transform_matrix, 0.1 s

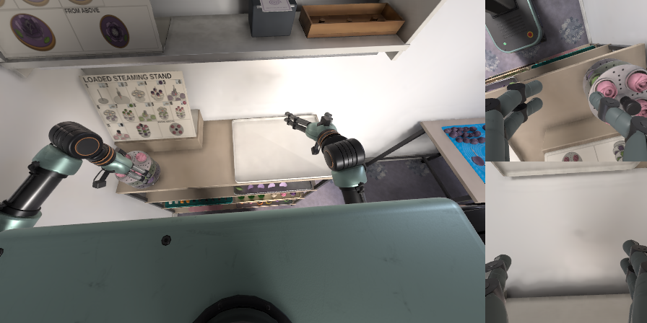R 500 -269 1199, 91 0 -42, 0 100 0, 126, tips 0 -75 146, 12 74 147, -12 74 147. L 350 365 1106, 0 0 -100, 35 93 0, 55, tips 0 36 146, 12 -35 147, -12 -36 147. Base. Camera 114 -3 1658, 43 -3 -90, -7 -100 0
right matrix: -0.424 -0.002 0.906 0.500 -0.002 1.000 0.001 -0.269 -0.906 -0.001 -0.424 1.199; gripper: 0.126; thumb: 0.000 -0.075 0.146; index: 0.012 0.074 0.147; middle: -0.012 0.074 0.147
left matrix: -0.935 0.355 0.001 0.350 0.355 0.935 0.001 0.365 -0.001 0.002 -1.000 1.106; gripper: 0.055; thumb: 0.000 0.036 0.146; index: 0.012 -0.035 0.147; middle: -0.012 -0.036 0.147
base: 0.000 0.000 0.000

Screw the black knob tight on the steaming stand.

done
